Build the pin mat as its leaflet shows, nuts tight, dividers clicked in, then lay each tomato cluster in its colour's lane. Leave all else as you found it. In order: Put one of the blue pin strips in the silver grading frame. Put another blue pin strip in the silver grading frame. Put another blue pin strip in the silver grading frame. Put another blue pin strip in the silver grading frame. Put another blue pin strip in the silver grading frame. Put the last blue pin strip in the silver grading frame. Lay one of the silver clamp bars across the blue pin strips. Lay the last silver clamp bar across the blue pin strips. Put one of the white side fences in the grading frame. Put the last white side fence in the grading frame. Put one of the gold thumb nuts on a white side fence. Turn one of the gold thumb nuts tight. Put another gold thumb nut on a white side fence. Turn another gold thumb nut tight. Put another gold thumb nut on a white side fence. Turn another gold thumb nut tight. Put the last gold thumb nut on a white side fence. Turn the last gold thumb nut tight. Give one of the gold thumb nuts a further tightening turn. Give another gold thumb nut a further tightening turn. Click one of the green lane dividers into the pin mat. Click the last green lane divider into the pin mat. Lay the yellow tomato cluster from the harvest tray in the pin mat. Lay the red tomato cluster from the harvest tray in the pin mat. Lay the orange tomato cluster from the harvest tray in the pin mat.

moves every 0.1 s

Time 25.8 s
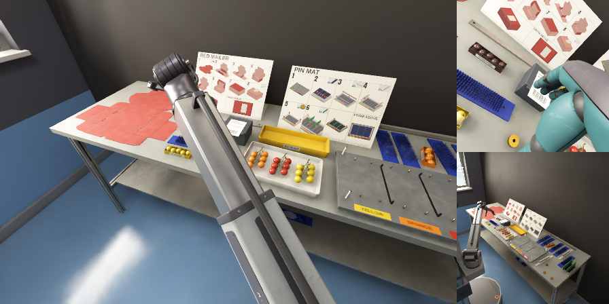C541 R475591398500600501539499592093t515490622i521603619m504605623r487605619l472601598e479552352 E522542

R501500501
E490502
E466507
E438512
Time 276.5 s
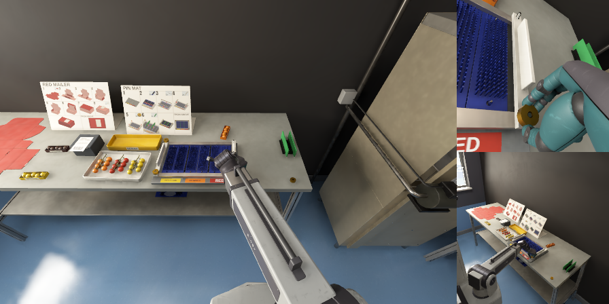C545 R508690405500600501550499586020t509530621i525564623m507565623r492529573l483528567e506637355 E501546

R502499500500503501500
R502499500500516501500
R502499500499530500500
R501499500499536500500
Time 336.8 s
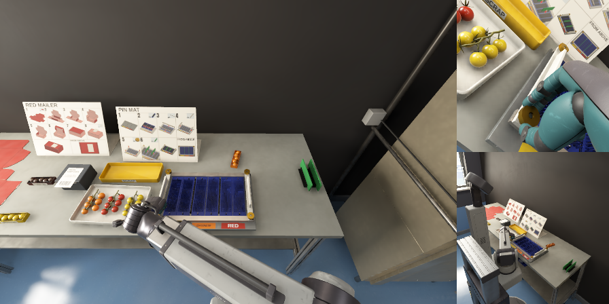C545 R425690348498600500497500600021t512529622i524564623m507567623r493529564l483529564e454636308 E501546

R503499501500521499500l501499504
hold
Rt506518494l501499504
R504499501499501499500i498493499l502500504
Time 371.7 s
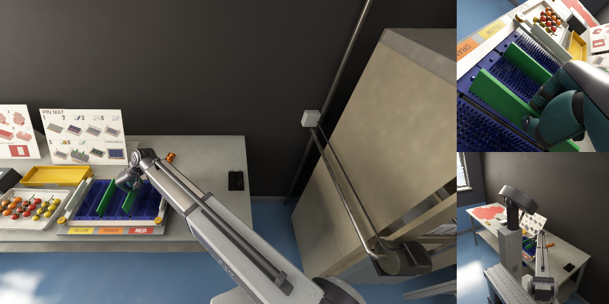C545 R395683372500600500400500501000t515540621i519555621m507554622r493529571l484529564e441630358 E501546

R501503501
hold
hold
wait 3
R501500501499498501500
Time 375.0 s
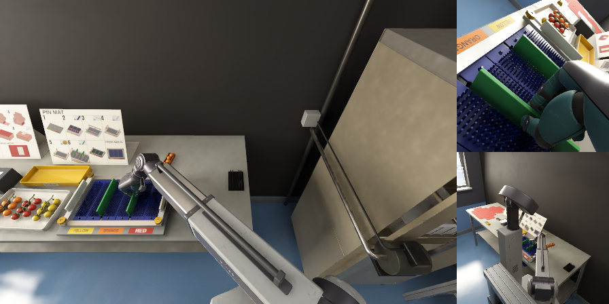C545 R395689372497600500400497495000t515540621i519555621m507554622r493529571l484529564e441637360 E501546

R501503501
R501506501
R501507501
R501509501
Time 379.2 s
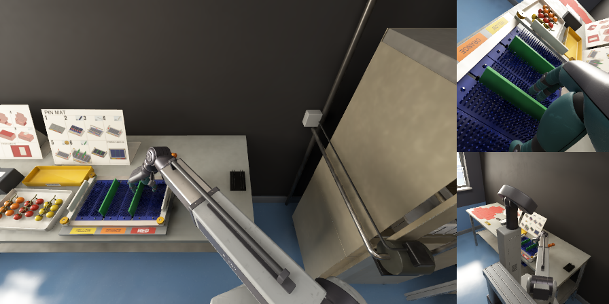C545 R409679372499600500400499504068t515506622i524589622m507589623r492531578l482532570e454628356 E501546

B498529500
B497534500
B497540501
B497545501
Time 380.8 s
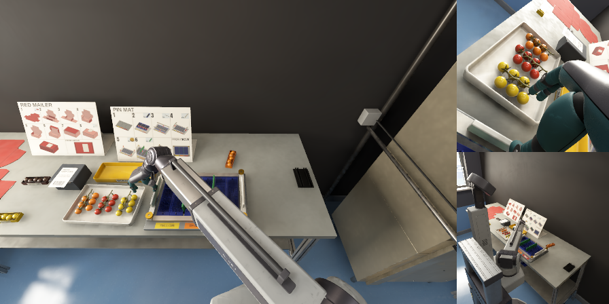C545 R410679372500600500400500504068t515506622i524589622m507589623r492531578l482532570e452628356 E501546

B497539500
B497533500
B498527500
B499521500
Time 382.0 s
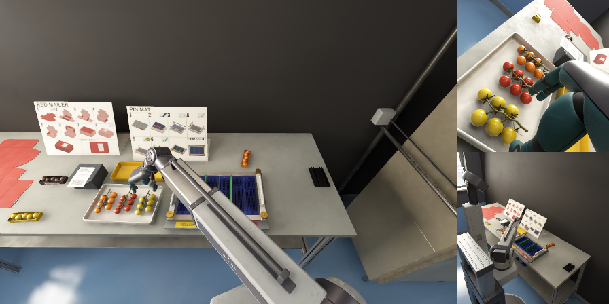C545 R409679372500600500400499504068t515506622i524589622m507589623r492531578l482532570e455628356 E501546

R497508495
R493517489
R491522485500499500500
R490524485
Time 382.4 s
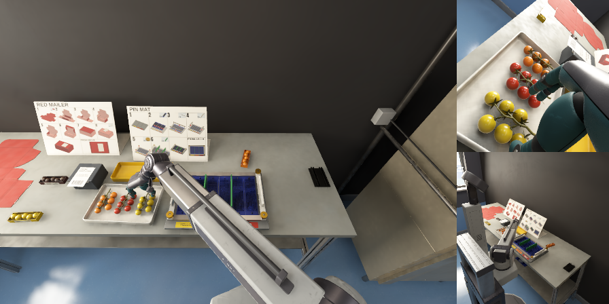C545 R407685368500600500400500504068t515506622i524589622m507589623r492531578l482532570e452633352 E501546

R493523490
R498520496
R500519499
R501518500
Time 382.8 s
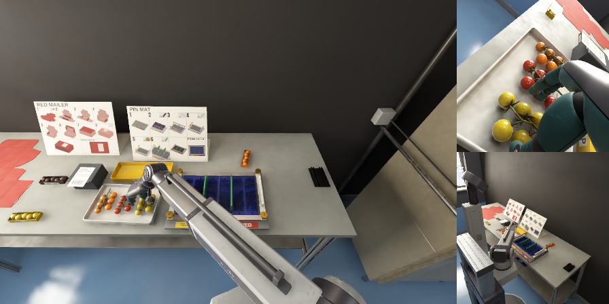C545 R404695365500600500400500503068t515506622i524589622m507589623r492531578l482532570e450641350 E501546

R501517501
R501515501
R501509501
hold
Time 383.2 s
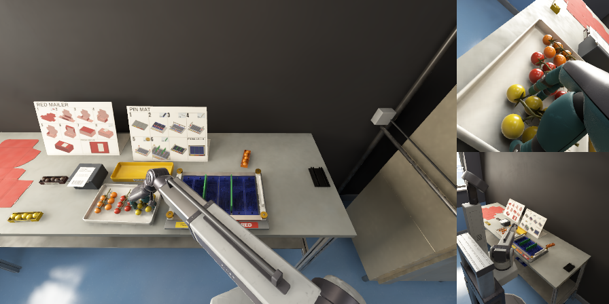C545 R404701365500600500400500503068t515506622i524589622m507589623r492531578l482532570e450646350 E501546

hold
R500500501t500501500i500495500m500498500
R499500501t500504500i500491500m500495500
R499500501t500508500i500489500m500491500
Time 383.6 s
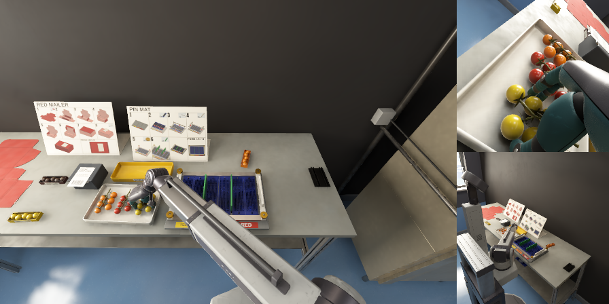C545 R404701365500600500400500503061t515508622i524583623m507586623r492531578l482532570e449647350 E501546

R499499500t500510500i500489500m500490500
R499499500t500509500i500489500m500489500
R499500501t500507500i500488500m500489500
R499500501t500506500i500490500m500489500
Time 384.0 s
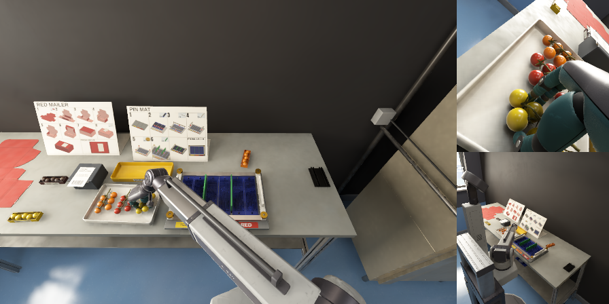C545 R403701365500600500400500503038t515518622i524569623m507573623r492531578l482532570e449647350 E501546

R499499501t500506500i500490500m500488500
R499499501t500497500i500502500m500499500
R499499501t500501499i500502500m499501499r500499498l501500498
R499499501t500502499i499502500m499501499r500499496l502499496
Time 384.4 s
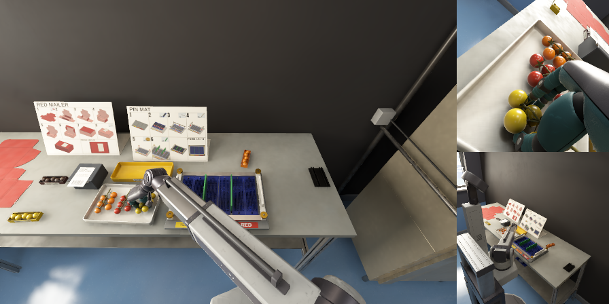C545 R402701365500600500400500503035t515519622i524568623m506569623r492531577l482532569e448647350 E501546

Rt500510498i499493499m500492498
R499500501m500492499r500499496l502499496
R499500501r500499496l501499496
R499500501t500503500r500499496l501499496
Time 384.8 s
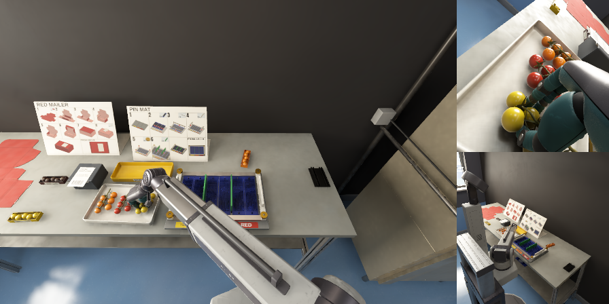C545 R401701365500600500400500503023t515524621i523562622m506563622r492530572l483531564e447647350 E501546

R499499501r500499496
R499499501t501504500i500498500r500499496l501500498
R499500500t501505499i500497500m500497500r500499496
Rt500506499l500501499
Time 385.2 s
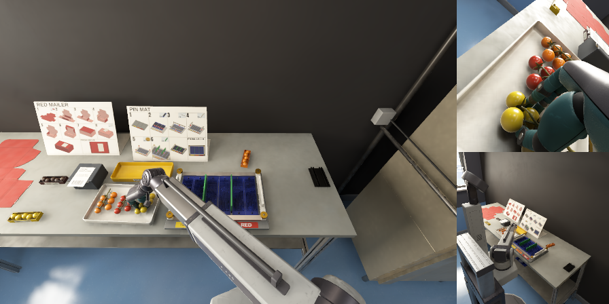C545 R401701365500600500400500503022t515525621i523561623m506562623r492529569l483530561e447647350 E501546

R499500501i500496499m500496499l500501499
Rt500507499i500496499m500496499r499500497
R499500501t500508499m500496499
Rt500508498
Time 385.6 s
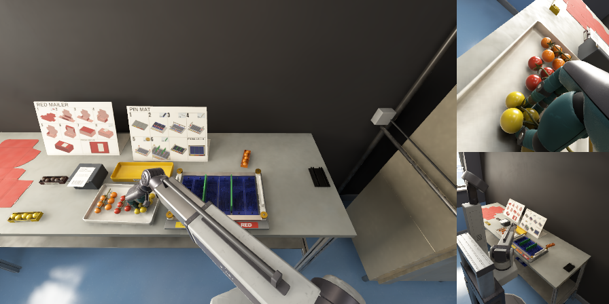C545 R400701365500600500400500503021t515525622i524560622m506561623r492529567l483531559e446647351 E501546

Rr500501498l501500500
hold
hold
R501487501
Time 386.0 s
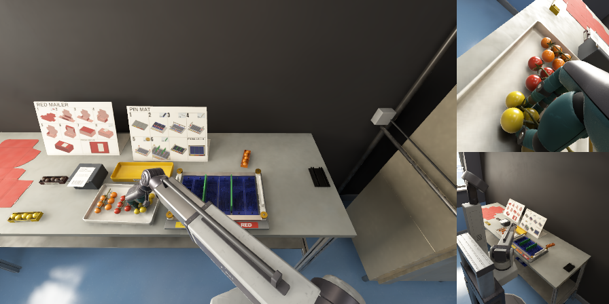C545 R400701365500600500400500503021t515525621i524560622m506562623r492529566l483531559e446647351 E501546

R501475501
R501469501
R501466501
R501466501
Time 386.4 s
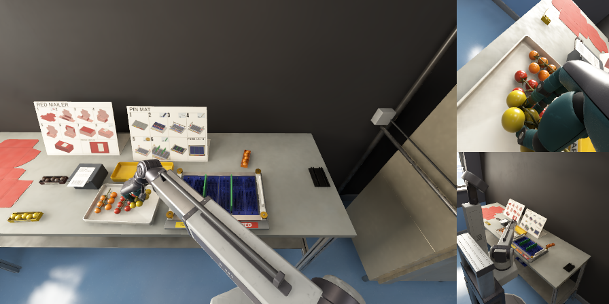C545 R400687365500600500400500503021t515525621i524560622m506562623r492529566l483531559e446636350 E501546

R503467501
R511469503
R521473506
R534484508
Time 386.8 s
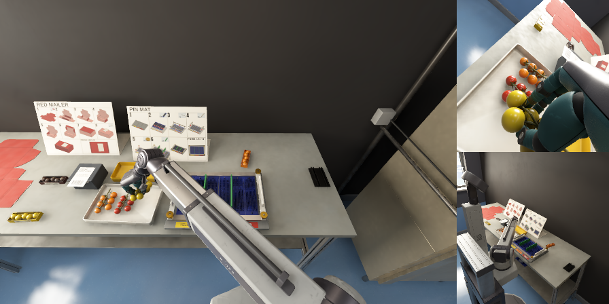C545 R406674366499600501400499503021t515525621i524560622m506562623r492529566l483531559e451625351 E501546

R544493510499499500500
R549498511
R549500511
R549501511m500495498r500500498
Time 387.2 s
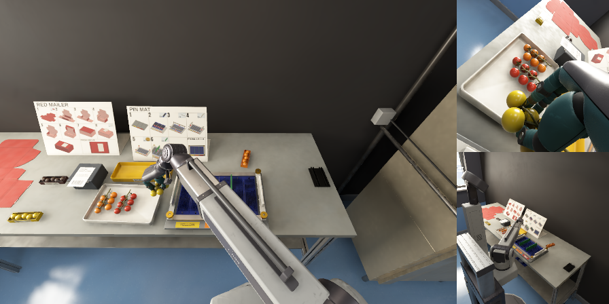C545 R427674370499600500400499503021t515525621i524560622m506562623r492529566l483531559e468623353 E501546

R549501512500499499500
R549500512
R548501511
R539509509
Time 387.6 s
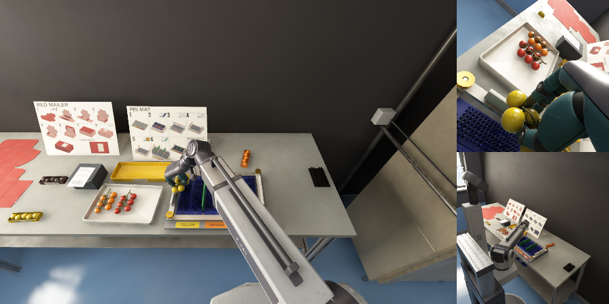C545 R448674375499600500400499502021t515525621i524560622m507561623r492529566l483531559e486623356 E501546

R528517507
R515523504
R506526501
R501522501
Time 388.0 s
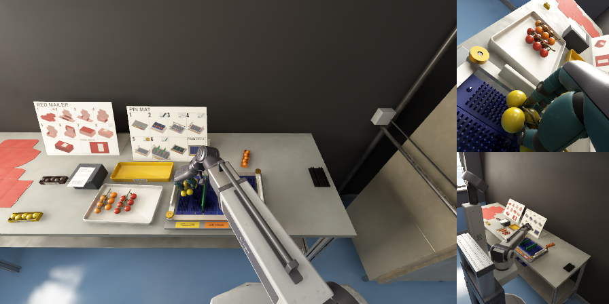C545 R453685376500600500400500502021t515525621i524560622m507561623r492529566l483531559e493631357 E501546

R501516501
R501513501
R501512500
hold
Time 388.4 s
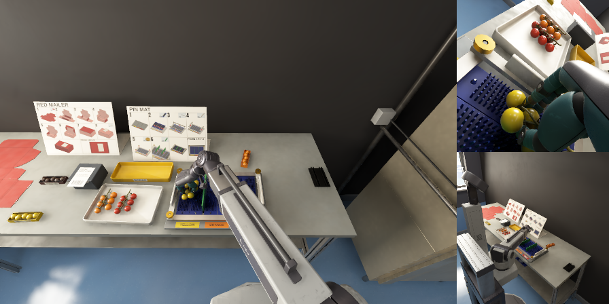C545 R453690376500600500400500502021t515525621i524560622m507561623r492529566l483531559e492637357 E501546

R501501501
R501500501
hold
Rt501506499i499498500m500496499
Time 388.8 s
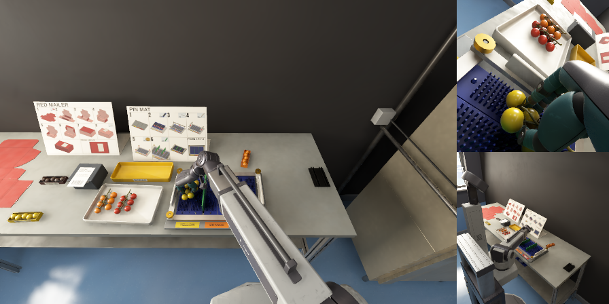C545 R453691376500600500400500502021t515525621i524560622m507561623r492529566l483531559e492637357 E501546

Rt500502500i500499500m500499500r500500499
Rt500499500i500501500m500501500r500500501l499500500
Rr499500500l499500500
Rt500499500i500501500m500501500r500500499l501500500
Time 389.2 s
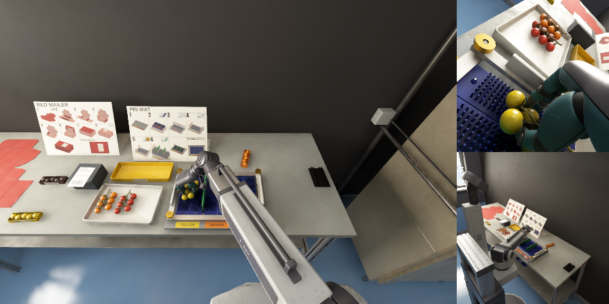C545 R453691376500600500400500502024t515523622i524561623m507563623r492529566l482531559e492637357 E501546

Rt500499500i500502500m500501500r500500499l501500500
Rt500497500i501506501m500503500
Rt500496500i500504500m500504500
Rt500495500
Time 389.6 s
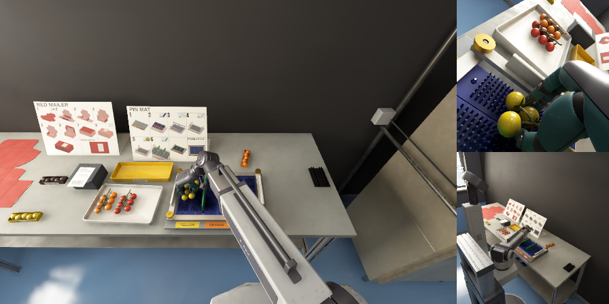C545 R453690376500600500400500502030t515520622i524566623m507566623r492529566l483531558e492637357 E501546

Rt500496499
hold
hold
hold
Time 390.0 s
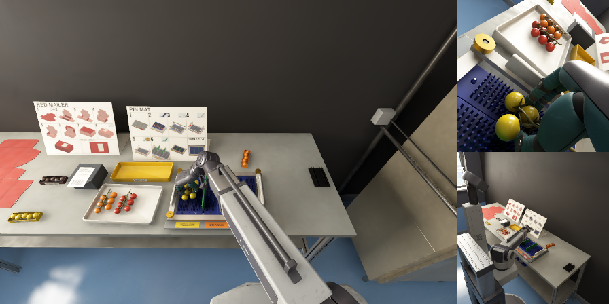C545 R453690376500600500400500502034t515518621i524566623m507567623r492529566l483531558e492637357 E501546

Rt500500501
hold
Rt500501501
Rt500501500
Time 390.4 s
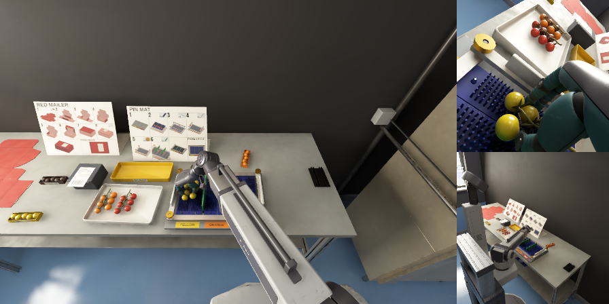C545 R453690376500600500400500502034t515518622i524566623m507567623r492529566l483531558e492637357 E501546

Rt500502500
Rt500502499
hold
hold
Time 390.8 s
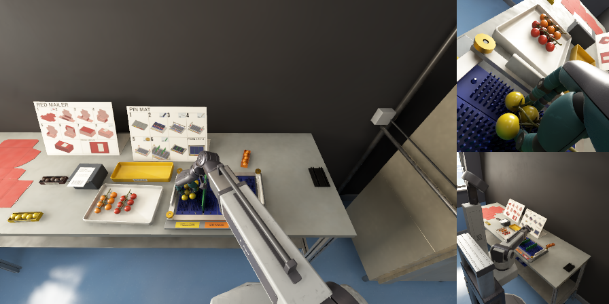C545 R453690376500600500400500502032t515520621i524566623m507567623r492529566l483531558e492637357 E501546

R501488501t500499500i500503500m500502500r500500502l500500502
R498476500t500495501i500509500m500509500r500500503l500501504
R487473500t500492501i500512500m500512500r499500503l500501508
R475477501t500490500i500514500m500514499r499500503l500500505
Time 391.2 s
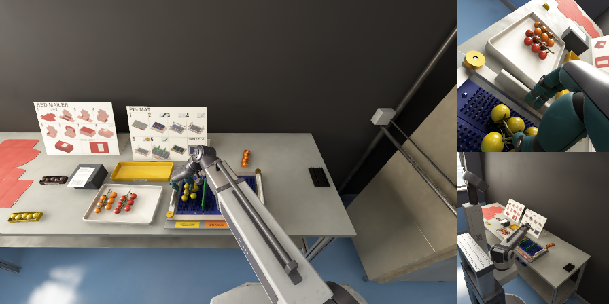C545 R449681376500600500400500502047t515514622i524576623m507577623r492529570l482531563e490630357 E501546

R463486501t500489500i500513500m500512499r499500503l500500506
R454495500t500490500i500510500m499510500r500501503l500500505
R451499500500501501500t500495500i500507500r500501503
R451500500t500499500r500501503
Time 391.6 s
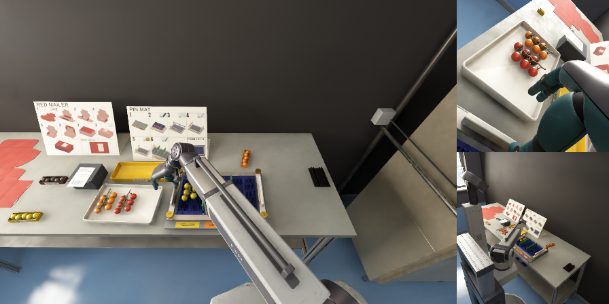C545 R429679376500600500400500503069t515504622i524589623m506588623r492530575l482531568e473627358 E501546

R452500500t500502500m500501500r500501503l501501502
R452500500500501501500l501501502
R451500500
R451500500
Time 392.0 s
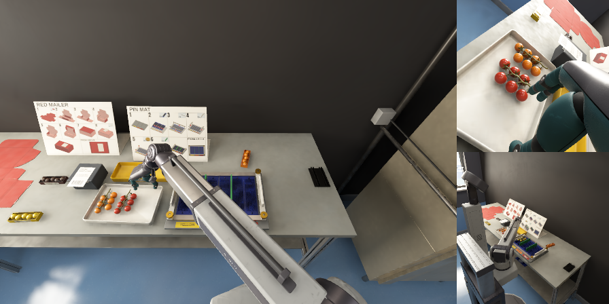C545 R407679376500600500400500503068t515506622i524589623m506589623r492531577l482532570e454627360 E501546

R452500500501501501500l500501501
R454500500r499500500
R464500500500501501500
R475500501
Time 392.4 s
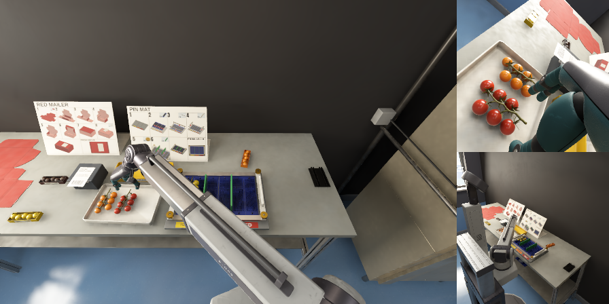C545 R390679375500600500400500505068t515506622i524589623m506589623r491531578l482532570e436628361 E501546

R488500501
hold
hold
hold
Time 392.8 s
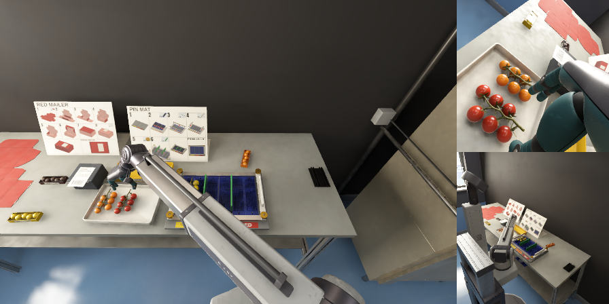C545 R387679375499600500400499505068t515506622i524589623m506589623r491531578l481532570e433628361 E501546

hold
R497507494500501500500
R492515486500502500500
R490522482500503500500
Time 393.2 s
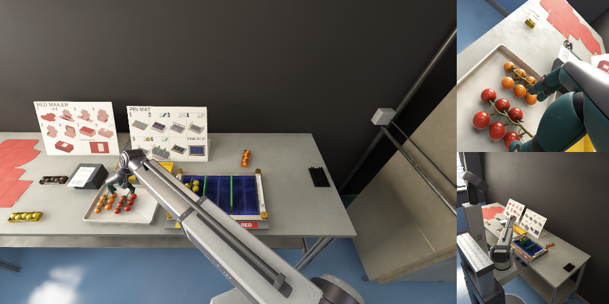C545 R384683371500600500400500507068t515506622i524589623m506589623r491531578l481532570e432631358 E501546

R490525481500504500500
R493523486
R497520494500501500500
R499519499
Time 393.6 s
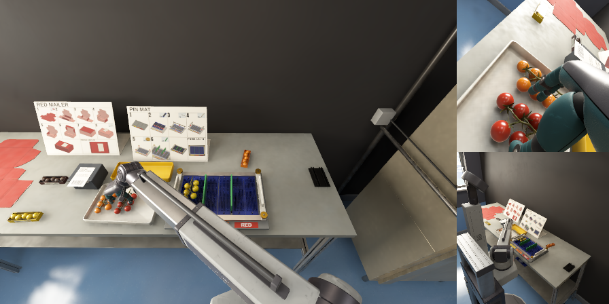C545 R381692367500600500401500510068t515506622i524589623m506589623r491531578l481532570e429639351 E501546

R501519500
R501517500
R501515501
R501509501
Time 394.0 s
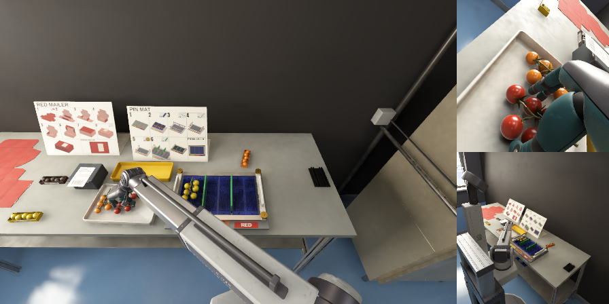C545 R381701366500600500401500510068t515506622i524589623m506589623r491531578l481532570e428646351 E501546

hold
hold
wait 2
R500500501t500501500m500499500
R499500501t500504500i500496500m500495500
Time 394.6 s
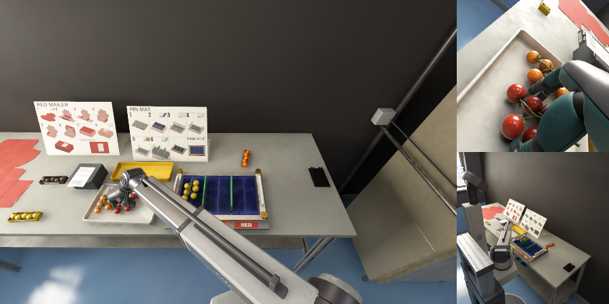C545 R381701366500600500401500510067t515507622i524589623m506589623r491531578l481532570e428647351 E501546

R499499501t500508500i500493500m500492500
R499499501t500510500i500490500m500489500
R499499501t500509500i500490500m500489500
R499500501t500507500i500489500m500488500
